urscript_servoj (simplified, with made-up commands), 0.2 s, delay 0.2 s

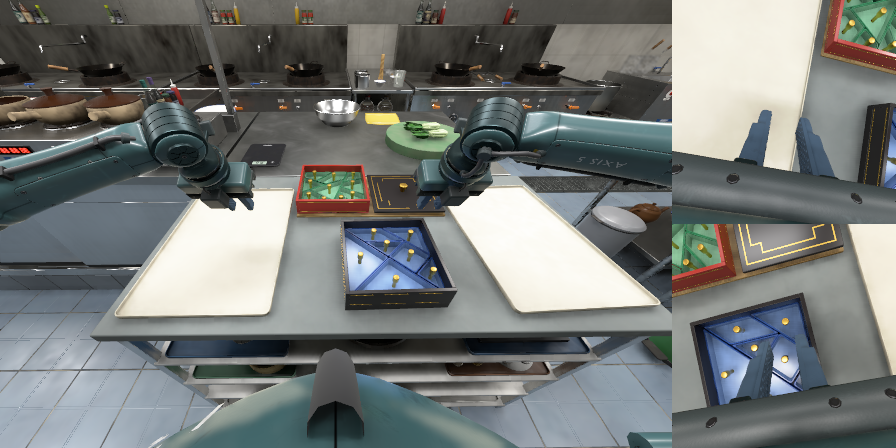R joints 105 50 -99 113 -105 76 -115, 512 -198 1011, 46 0 -89, 0 -100 0, 25. L joints 86 51 -78 114 67 -85 62, 512 201 1007, 47 -2 -88, 0 -100 2, 28. Torso joints 375. Base. Head 0 42. Camera 113 0 1310, 74 0 -67, 0 -100 0
right: servoj([1.8282, 0.8733, -1.7333, 1.9692, -1.8332, 1.3250, -2.0013])
right: rq_move(196)
left: servoj([1.5064, 0.8911, -1.3579, 1.9853, 1.1728, -1.4879, 1.0747])
left: rq_move(190)
set_torso([0.375])
set_base([0.000, 0.000, 0.0000])
set_head([-0.0011, 0.7322])

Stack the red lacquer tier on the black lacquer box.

right: servoj([1.7109, 0.6600, -1.7783, 1.6939, -2.1307, 1.1067, -1.9336])
left: servoj([1.4472, 0.6917, -1.4356, 1.7038, 0.8770, -1.2553, 1.0808])
set_base([0.000, 0.000, 0.0003])
